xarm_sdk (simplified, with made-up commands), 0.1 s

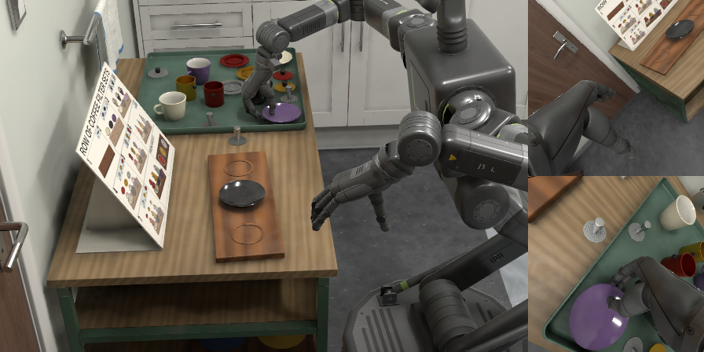R 427 -388 24, -37 0 -93, 93 0 -37, 12, tips 15 33 124, 24 59 126, 7 60 125, -10 40 66, -21 39 60. L 353 418 243, 0 0 -100, -94 34 0, 96, tips 15 12 123, 21 -106 124, 4 -106 125, -13 -107 122, -28 -104 102. Base. Camera 606 1528 1099, -7 -83 -56, -99 10 -2
right.set_servo_cartesian([426.7, -388.0, 24.4, -158.2, -0.3, 90.0])
right.set_gripper_position(106)
right.move_thumb(15.0, 32.5, 123.9)
right.move_index(24.2, 58.9, 125.6)
right.move_middle(6.5, 60.1, 125.0)
right.move_ring(-9.8, 40.2, 66.3)
right.move_little(-21.1, 38.8, 59.8)
left.set_servo_cartesian([352.6, 418.3, 243.3, 179.9, 0.0, -109.9])
left.set_gripper_position(850)
left.move_thumb(15.0, 12.0, 123.1)
left.move_index(21.1, -105.7, 124.2)
left.move_middle(4.0, -106.2, 125.3)
left.move_ring(-12.5, -106.9, 121.5)
left.move_little(-28.1, -104.4, 102.2)
base.move(0.0, 0.0, 0.0)

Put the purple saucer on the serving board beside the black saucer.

right.set_servo_cartesian([426.5, -388.1, 24.4, -158.1, -0.3, 90.0])
right.set_gripper_position(43)
right.move_thumb(15.0, 36.0, 124.5)
right.move_index(23.3, 52.9, 125.6)
right.move_middle(6.5, 55.6, 125.6)
right.move_ring(-9.8, 40.2, 65.9)
right.move_little(-20.8, 38.7, 59.9)
left.set_servo_cartesian([352.6, 418.1, 243.3, 179.9, 0.0, -109.9])
base.move(0.0, -0.2, 0.0)
